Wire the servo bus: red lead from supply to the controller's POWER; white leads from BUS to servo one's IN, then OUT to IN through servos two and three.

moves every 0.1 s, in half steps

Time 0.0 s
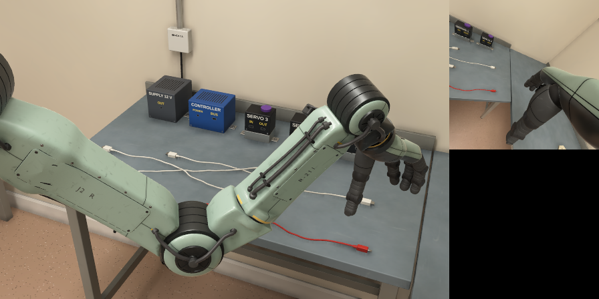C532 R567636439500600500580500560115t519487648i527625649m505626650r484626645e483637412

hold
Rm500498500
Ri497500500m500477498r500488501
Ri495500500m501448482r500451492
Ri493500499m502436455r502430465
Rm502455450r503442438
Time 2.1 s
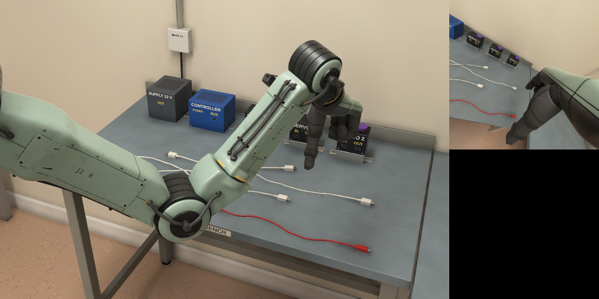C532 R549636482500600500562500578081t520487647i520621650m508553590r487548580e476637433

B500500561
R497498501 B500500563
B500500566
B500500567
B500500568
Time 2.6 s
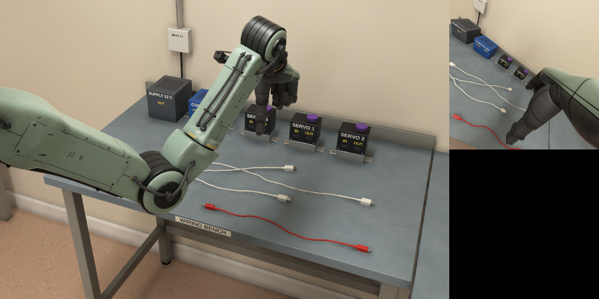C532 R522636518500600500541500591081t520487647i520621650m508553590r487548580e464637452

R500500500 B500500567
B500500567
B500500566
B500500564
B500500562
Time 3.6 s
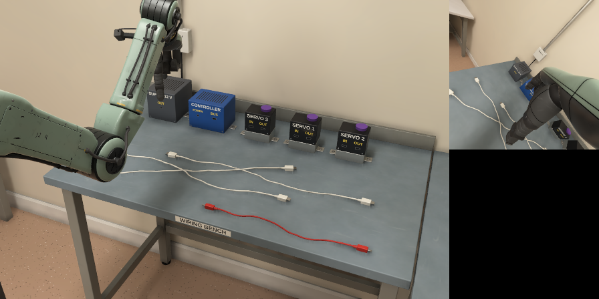C532 R456636562500600500497500600081t520487647i520621650m508553590r487548580e431637477

B500500534
B500500528
B500500522
B500500515
R503500499 B500500508
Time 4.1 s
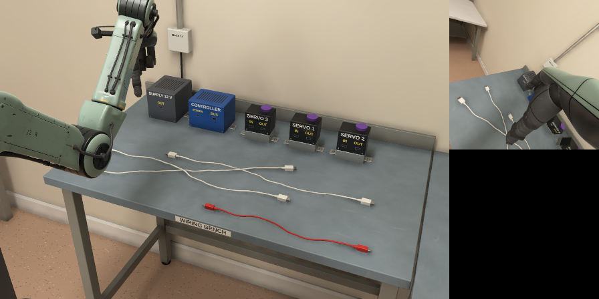C532 R441636566500600500489500599081t520487647i520621650m508553590r487548580e423637480

B502500502
B510500500
B522500499
B533500499
B542500499
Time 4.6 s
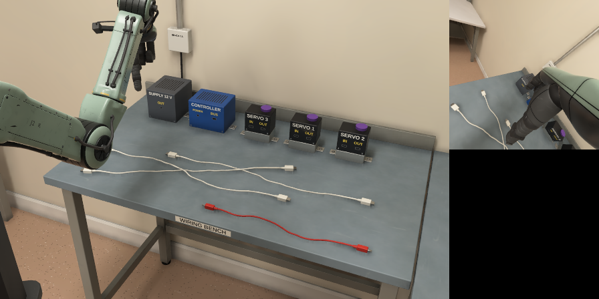C532 R440635577500600500489500599081t520487647i520621650m508553590r487548580e422637489

B549500500
B554500500
B555500499
B553500499
B549500500
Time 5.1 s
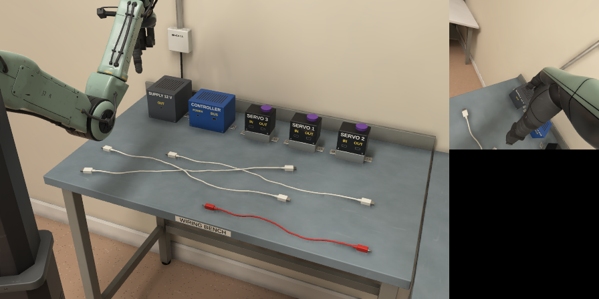C532 R437636606500600500489500599081t520487647i520621650m508553590r487548580e419637517

B542500500
B532500500
B521500500
hold
hold
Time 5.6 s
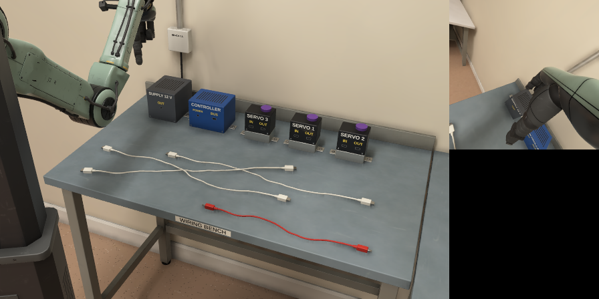C532 R436636619500600499489501599081t520487647i520621650m508553590r487548580e417637532

hold
hold
hold
hold
hold
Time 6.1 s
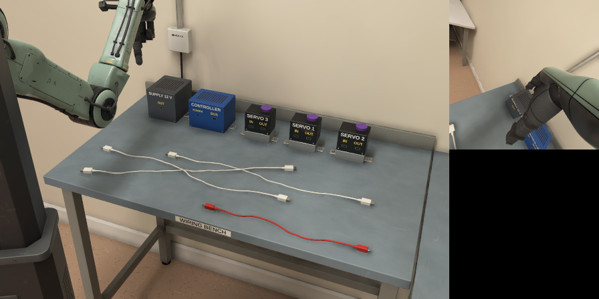C532 R436636619500600500489500599081t520487647i520621650m508553590r487548580e417637532

hold
R513512477499504502500t500501500i500499500
R526528458499506504500t500504501i500496500
R538540439500508506500t500508501i500494500
R546546426500512508500t500510501i500494499
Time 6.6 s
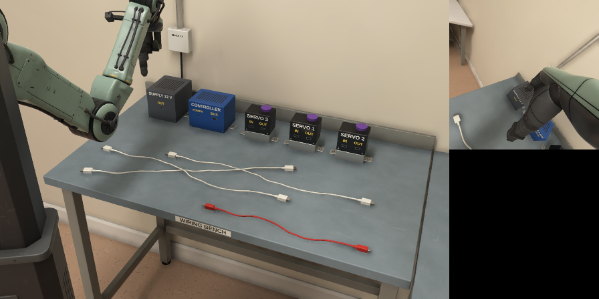C532 R442642608497600500494500600069t520493649i520611652m508553590r487548580e419642525

R550550419500512508500t500511500
R550550419500512508500t500510500
R548550421500512508500t500510500i500497499
R548552421498512508500t500509499i500494500
R550552421498512508500t500510493i500491495
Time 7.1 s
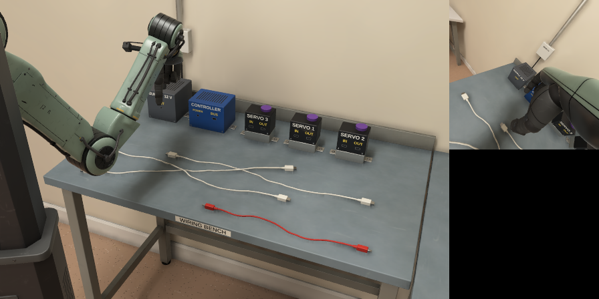C532 R455656586489599501506499600050t520510648i520604650m508553590r487548580e420653506

R550550421500512508500t501511485i500490489
R548550421500512508500t501510484i501490485
R548550421500512508500t502506487i502491485
R548550421500512506500t501506493i502491491
R550552419500512506500t501508497i501495496
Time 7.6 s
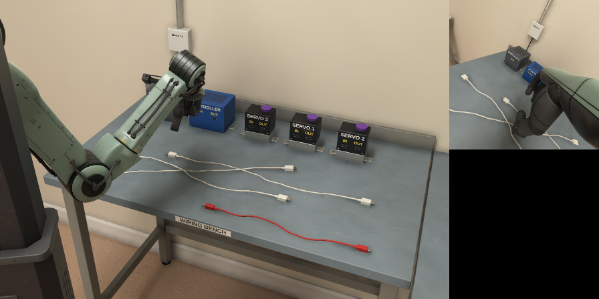C532 R468670564482598504518499598027t522524629i522587631m508553590r487548580e418659490

R550552419500512508500t500504499i500497499
R550550421500512508500t500501500i500496500
R548550421500512506500
R548550419500512506500t500502500
R548550419500512506500i500498499m500500499
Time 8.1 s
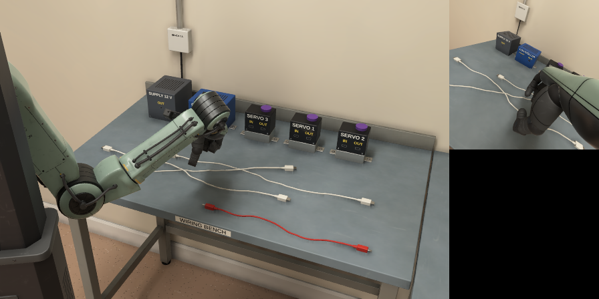C532 R481684541475596508529500596021t522528629i523582630m508553590r487548580e417662479

R550546419502512507500t501509498i501492497m500500497r500500497
R550542419502512507500t500502500i500501500m500500501r501500500
R547540423500512506500i500503501m500500501r500500501
R540538431501510504500i499504502
R534534446501508503500
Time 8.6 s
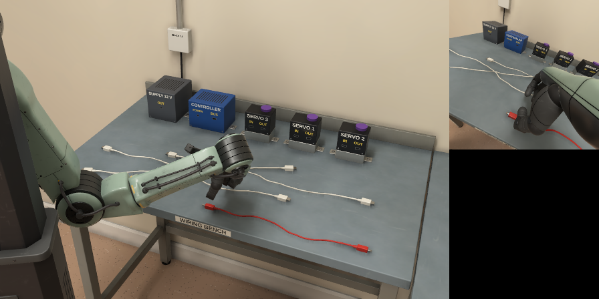C532 R494695521469594514539499592018t522531629i523583630m508552589r487548580e420662471

R524530463499506502500
R513524479
R505514489498502499500
R503506497
hold
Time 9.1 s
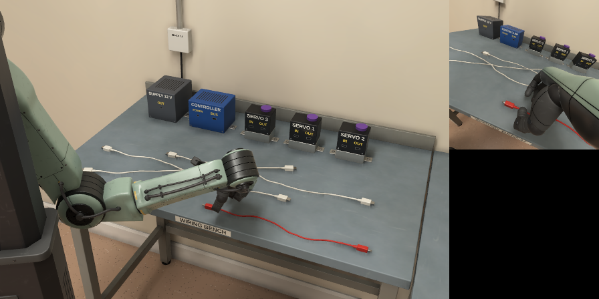C532 R496700516469594514541500591018t522530629i523582631m508553589r487548580e422661470

hold
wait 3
R491508503t500501500i500498500
R481516509t501505499i501495498m500500498r500500498
R471524514t500502499i500498499m501500500r500500499
R468526515t500500501i500501500m500500501r500500501
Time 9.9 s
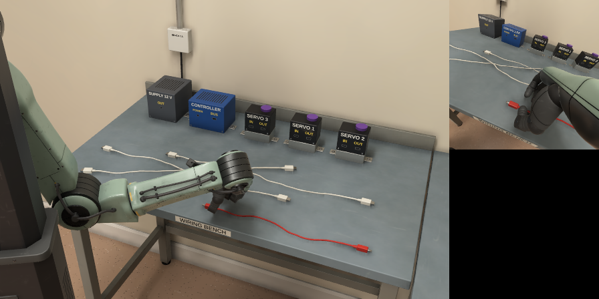C532 R493703518469594514541500591013t523534628i523579629m508552588r487548579e418663470

R478522510t500498501r500500501
R491516503i500501501
R498508499
hold
R500500500
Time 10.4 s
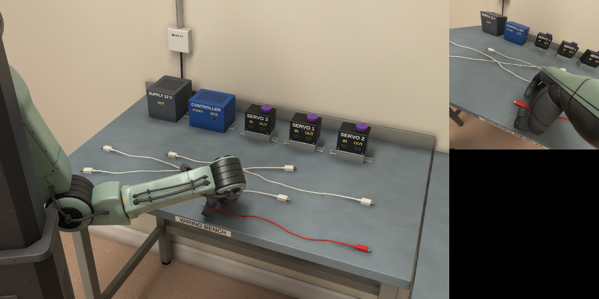C532 R490707519469594514541500591016t522532629i523581631m508552590r487548580e415663470

hold
hold
R500504500
R501510503
R499512502
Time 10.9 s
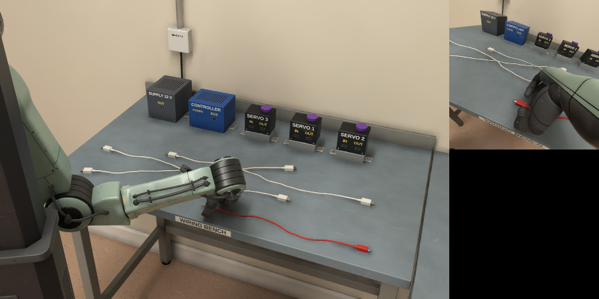C532 R490708520469594514541500591016t522532629i523581631m508552590r487548580e415663470

R500510500
R500510500
R500512500
R500500500
Rt499500500
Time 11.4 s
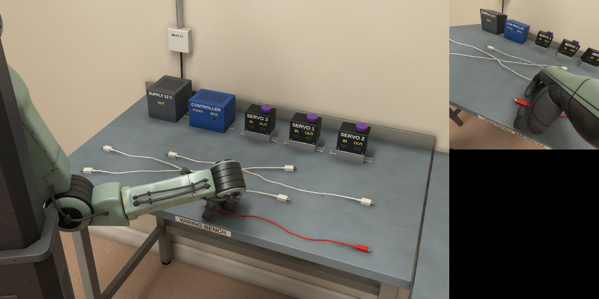C532 R490709520469594514541500591016t523532629i523581631m508552590r487548580e415663470

Rt499500500
hold
hold
hold
R498498499
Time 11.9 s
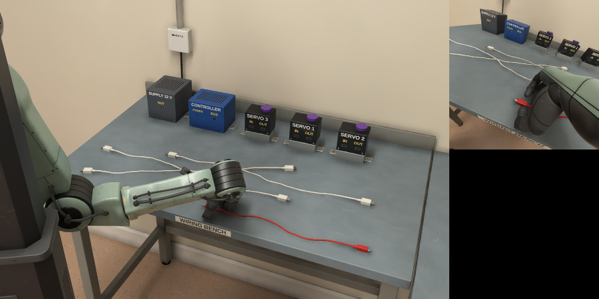C532 R490709520469594514541500591016t522532629i523581631m508552590r487548580e415664470

R498496499t500502500i500498500
Rt500505500i500495500
Ri500495500
Ri500495500
Ri501495500
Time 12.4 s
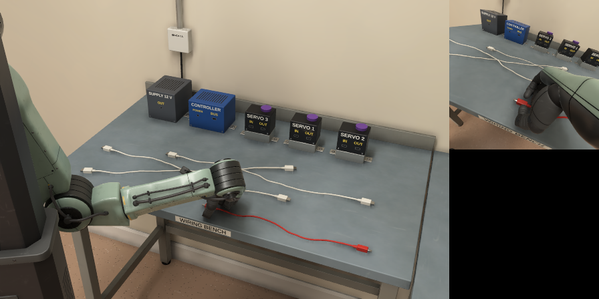C532 R490709520469594514541500591009t522536629i523576631m508552590r487548580e415664470

Rt500501500i501495500
Rt500502500i501495500
Rt500503500i500495500
Rt500503500i500495500
Rt500504500i500495500
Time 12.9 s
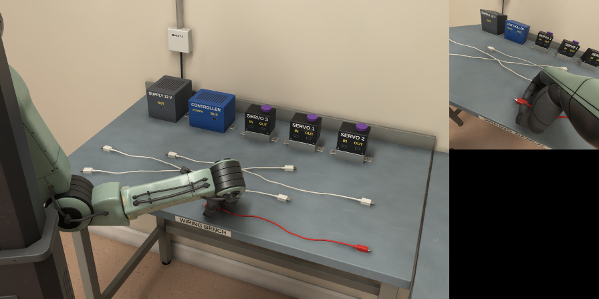C532 R490709520469594514541500591002t522539629i524568631m508552590r487548580e415664470

Rt501504498i501495497m500500499
Rt502515492i503486490m500500497r500500497
Rt503524485i505477483m500500496r500500496
Rt504527483i505475481m500500496
Rt504528483i504473480m500500496r500500497
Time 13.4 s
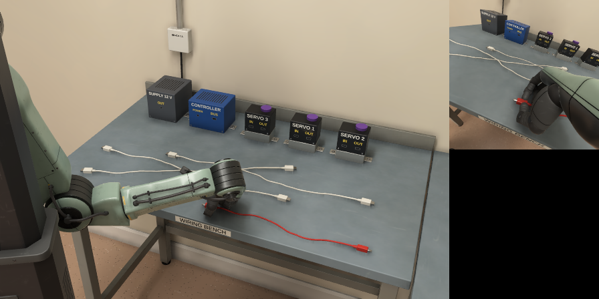C532 R490709520469594514541500591000t522542628i526567631m508553586r487548576e415664470

Rm500500496r500500497
Rm500500496r500500497
Rm500500496r500501497
Rm500500496r500501497
R497498501499500502500
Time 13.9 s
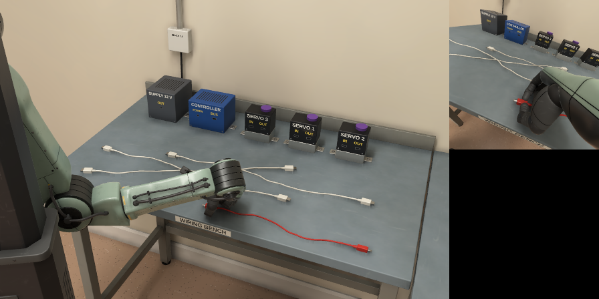C532 R490709520469594514541500591000t521542628i525567632m508553579r487549571e415664470

R486486512499504502500m500501497r500501497
R471472525495508503500
R448468534492514504500
R429468539491520503500t506528482i506473478r500502498
R417478537490522505500
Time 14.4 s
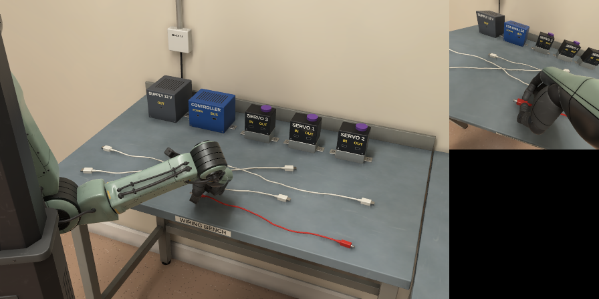C532 R479702527468594512551506586000t521542628i525567632m508554576r487551568e404666471

R413486536491522508500
R414492534491522508500
R415492532491522508500
R414492534493522508500
R414492534493520508500
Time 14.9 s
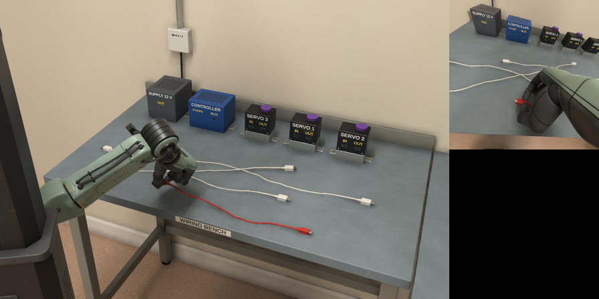C532 R455699536465593511567517572000t521542628i525567632m508554576r487552567e386668466

R413492532493520508500
R415492532493522508500
R415492532493522508500
R414492534493522510500
R414492534495522511500
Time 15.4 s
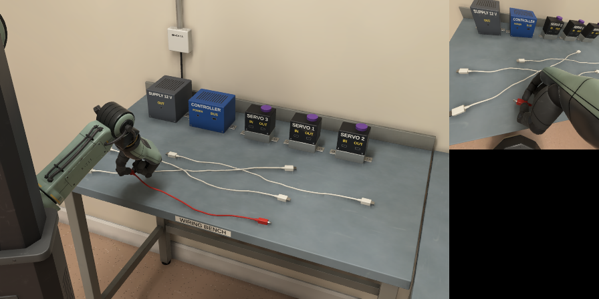C532 R431697545460591512579527555000t521542628i525567632m508554576r487552567e378667458

R416492535495522511500
R419492538495522511500
R422492541496522511500
R426492548496522511500
R432490558496524511500
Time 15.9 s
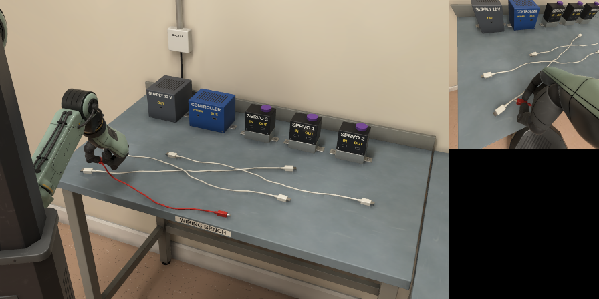C532 R409695557456588517586536535000t521542628i525567632m508554576r487552567e383667457

R441490570496526511500
R453492577496526511500
R470492583497524510500
R485492588498524508500
R501494590500524506500t507528483
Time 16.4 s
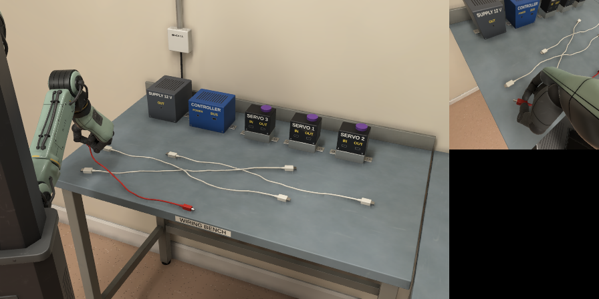C532 R398692579454585526589545512000t521542628i525567632m508554576r487552567e387667478

R514496590501524504500
R528496586499524504500
R537498583499524502500
R547502577499526502500
R553502571501526503500
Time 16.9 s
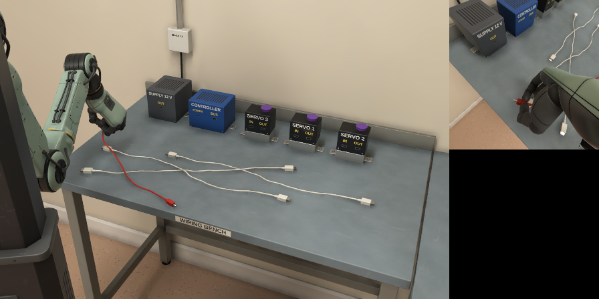C532 R406692603458584535587548490000t521542629i525567632m508554576r487552567e391661502

R561504567502524501500
R566506563500524500500
R570506559500526500500
R570506557501526498500
R569508555501524498500
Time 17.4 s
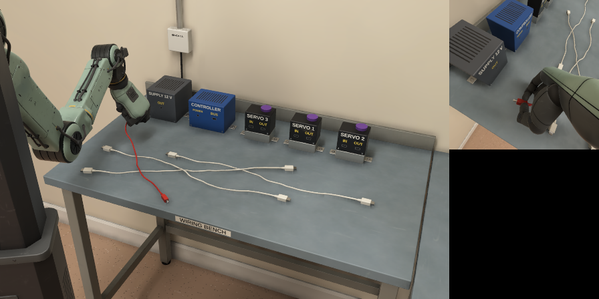C532 R424694620466583544582549470000t521542629i525567632m508554576r487552567e398652519

R567508552501522498500
R558508543501520498500
R546508533500518500500
R535508521500514500500
R524508512501510498500
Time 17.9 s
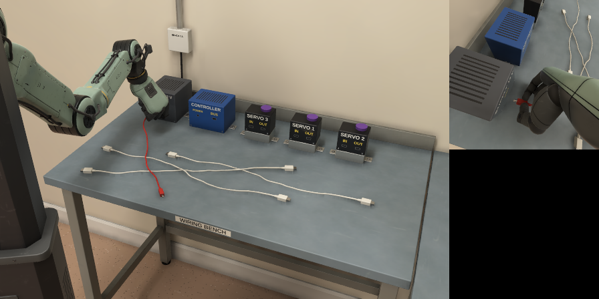C532 R439696632474583549575549456000t521542629i525567632m508554576r487552567e404642531

R513506504501506498500
R506502502
hold
hold
hold
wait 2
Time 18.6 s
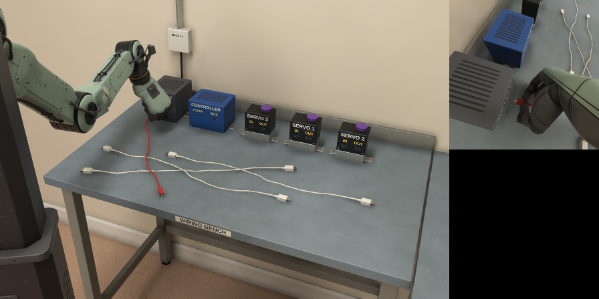C532 R441697632476583550574549454000t521542629i525567632m508554576r487552567e405641532

R505502504503502499500
R510504507
R508502507501500498500
R505500506t508528483
R502500507
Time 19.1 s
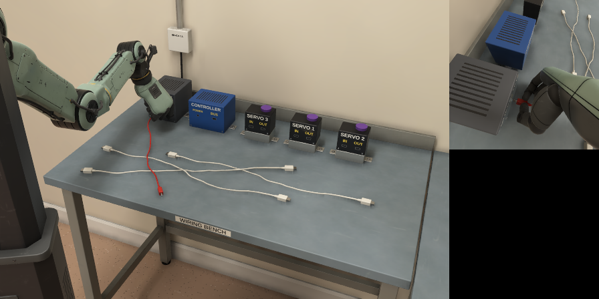C532 R443698634477583550575548455000t521542629i525567632m508554576r487552567e405640533

R504500508
R505500510
R505498510
R505498512500502500500
R506498514500504500500
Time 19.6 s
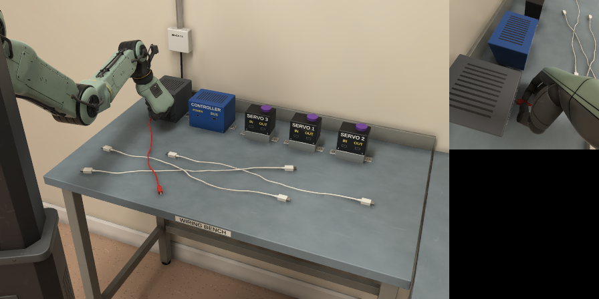C532 R443698636477583550574548454000t522542629i525567632m508554576r487552567e406637536

R509496519500504500500
R509496524497504501500
R511496526
R509498524500502500500t505528482
R510496522
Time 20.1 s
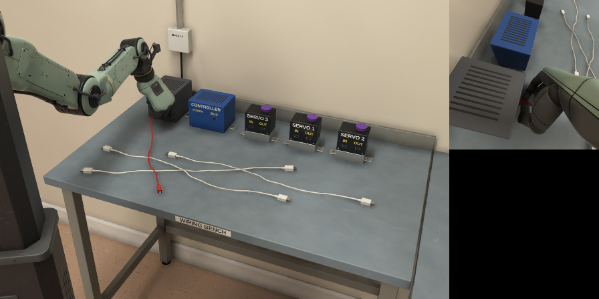C532 R444698638478584550573548451000t519542628i525567632m508554576r487552567e407633540

R509496524
R510498522500500500500
hold
hold
hold
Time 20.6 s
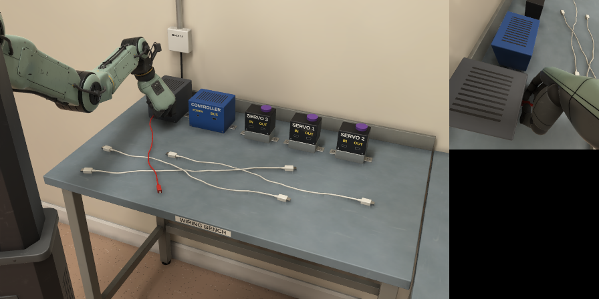C532 R444698639478584549572548450000t516543627i525567632m508554576r487552567e408631541

R505498512503494499500
R503498505502490501500t508521488i505478484
R499498502500490500500t502507497i501492496
R498498499500492500500t500499500i500501500
R498496499
